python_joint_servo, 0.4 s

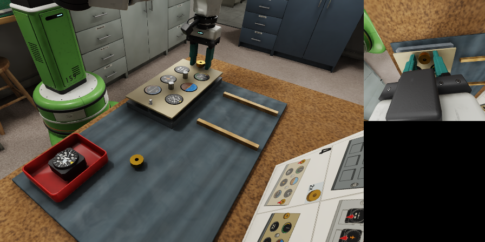R joints 60 69 -107 124 63 -90 -24, 749 -18 63, 0 -2 -100, 100 2 0, 44. Torso joints 473. Camera 1037 -670 421, -35 66 -66, 87 50 4
arm.servo_j([1.049, 1.202, -1.860, 2.163, 1.101, -1.569, -0.415])
arm.gripper.move(0.044)
torso.move(0.473)

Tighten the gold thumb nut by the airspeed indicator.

arm.servo_j([1.049, 1.201, -1.858, 2.163, 1.102, -1.572, -0.407])
arm.gripper.move(0.031)
